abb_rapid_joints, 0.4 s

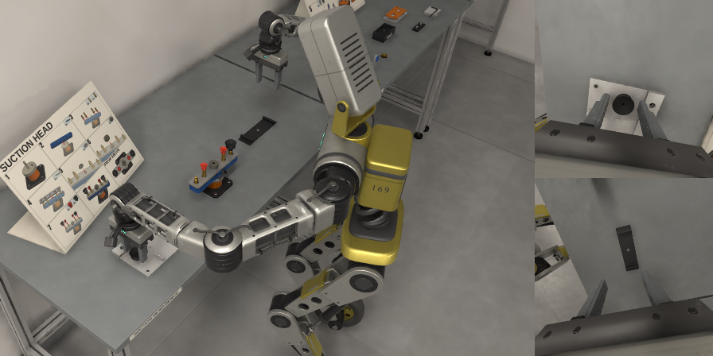R joints 108 70 -78 117 -70 112 -17, 341 -298 1053, 0 0 -100, 93 -37 0, 60. L joints 87 49 -88 71 89 -89 -89, 533 347 885, 0 0 -100, 93 -36 0, 50. Torso joints 354. Base. Camera 3 1228 2118, 15 -71 -69, -97 -25 5
T_ROB_R: MoveAbsJ [107.8,70.1,-78.4,117.4,-70.2,111.7,-16.6], vmax, fine, tool0;
T_ROB_R: g_MoveTo 59.7;
T_ROB_L: MoveAbsJ [87.2,49.4,-88.1,70.9,88.6,-89.3,-89.5], vmax, fine, tool0;
T_ROB_L: g_MoveTo 49.6;
Set_torso [354.0];
Set_base [0.0,0.0,0.0];

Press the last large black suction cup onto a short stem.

T_ROB_L: MoveAbsJ [86.9,49.5,-88.1,71.2,88.5,-89.0,-89.3], vmax, fine, tool0;
T_ROB_L: g_MoveTo 25.6;
Set_base [0.1,0.1,0.0];
